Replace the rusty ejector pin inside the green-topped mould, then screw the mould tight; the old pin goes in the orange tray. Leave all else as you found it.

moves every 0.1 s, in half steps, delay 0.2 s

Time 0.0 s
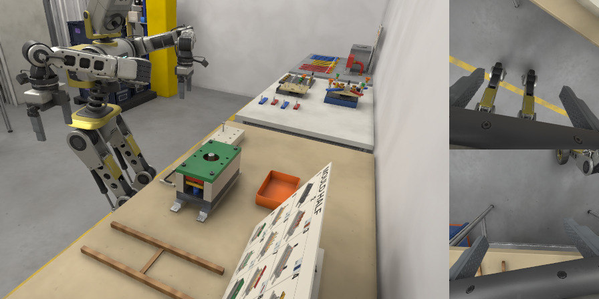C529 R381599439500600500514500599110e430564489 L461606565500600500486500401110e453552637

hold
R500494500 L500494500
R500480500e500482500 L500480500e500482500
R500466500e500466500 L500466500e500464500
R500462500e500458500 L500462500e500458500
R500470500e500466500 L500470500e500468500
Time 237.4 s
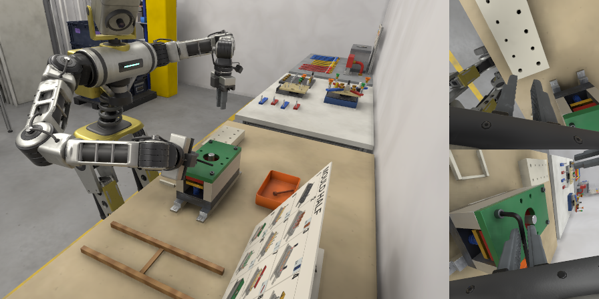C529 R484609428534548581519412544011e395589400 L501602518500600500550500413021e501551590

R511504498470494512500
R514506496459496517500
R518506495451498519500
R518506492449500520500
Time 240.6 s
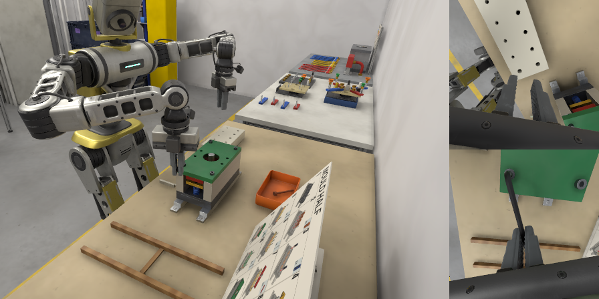C529 R474612411503600499600497491005e402569398 L502602518499600500550500413021e501551590

R483500503501492506500
R492500502501486506514
R501500502503486505506
R506502503
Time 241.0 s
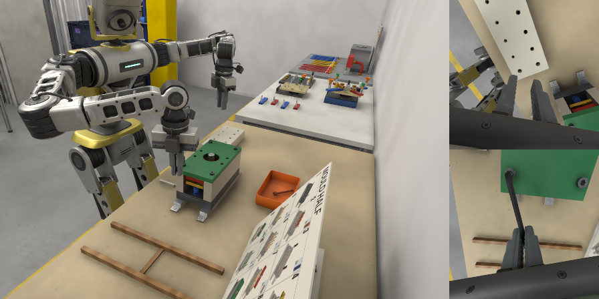C529 R474612411502600499600498492005e402569398 L502602518499600500549500413021e501551590

R512504521501494502500
R511508542
R506504563500496500500
R503500570
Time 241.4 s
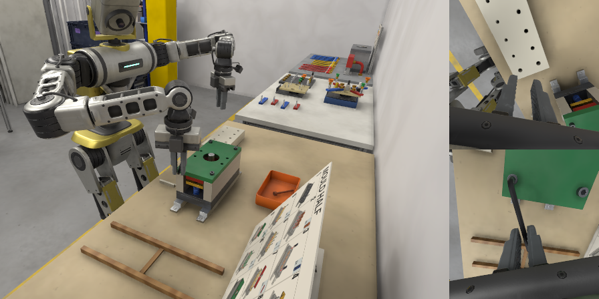C529 R475612414500600500600500497011e405570399 L501602518500600500549500413021e501551590

R501498557
R501498541
R501498522
R501498509500500500489
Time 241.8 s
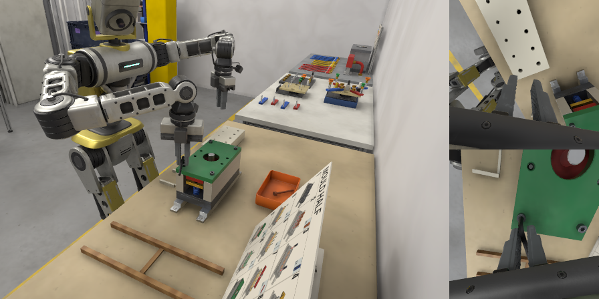C529 R475612426500600500600500498011e409571401 L501602518500600500550500413021e501551590

R501500502
hold
hold
hold
R501496502491500501500
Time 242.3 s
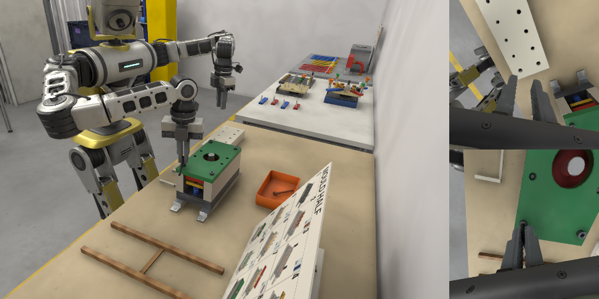C529 R475612428500600500600500498005e410571401 L501602518500600500549500413021e501551590

R501490502484500500500
R501482502488500500500e508478502
R502478503496502498500e505476501
R515478514500510496500e515472505
